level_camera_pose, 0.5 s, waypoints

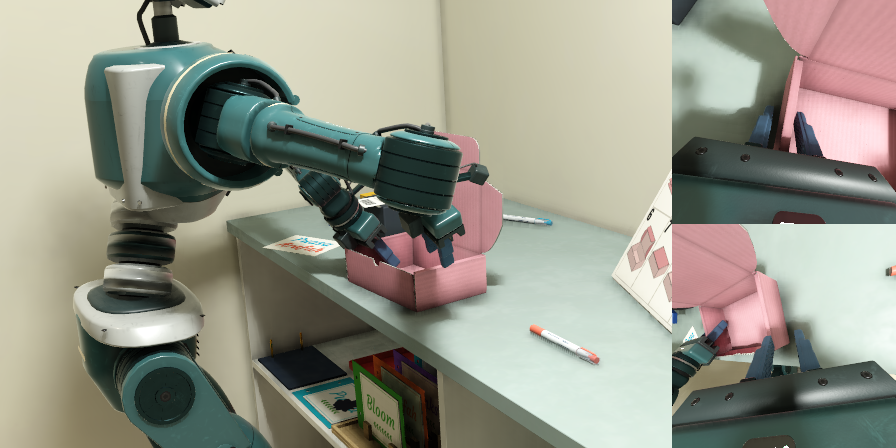R 129 425 1419, 16 83 53, 46 41 -79, 30. L 55 513 1688, 54 79 30, 50 0 -87, 30. Base. Camera 1338, -2 25 97, 100 8 0
R532606605516583553546541421030 L514628672554579530550500413030 B500500500

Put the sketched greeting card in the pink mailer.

L509615671546587518549492413030
